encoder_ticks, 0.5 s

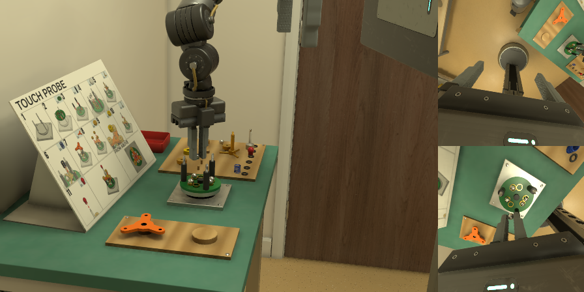R joints 78 41 -108 109 -68 -16 47, 439 -285 111, 0 0 -100, -95 -32 0, 13. L joints 128 22 -96 133 -71 31 -156, 365 128 452, 0 0 -100, 0 -100 0, 110. Torso joints 930. Camera 638 967 592, -18 -92 -34, -98 18 3
2938,2519,818,3284,1275,1861,2578,13,3504,2294,950,3556,1246,2399,277,110,930

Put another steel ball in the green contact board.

2871,2497,799,3200,1346,1831,2509,9,3504,2294,951,3556,1246,2400,277,110,929
